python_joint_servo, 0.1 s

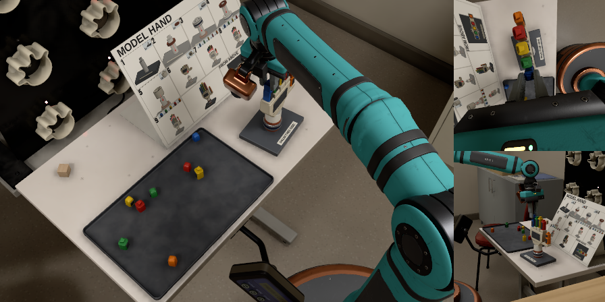R joints 41 -8 110 -9 73 -122, 436 -372 224, -2 -17 -98, -99 13 0, 18. Camera 155 405 1089, 26 -52 -81, -90 -44 -1
arm.servo_j([0.720, -0.146, 1.925, -0.151, 1.266, -2.121])
arm.gripper.move(0.018)

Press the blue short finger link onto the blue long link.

arm.servo_j([0.719, -0.145, 1.925, -0.151, 1.266, -2.120])
arm.gripper.move(0.010)
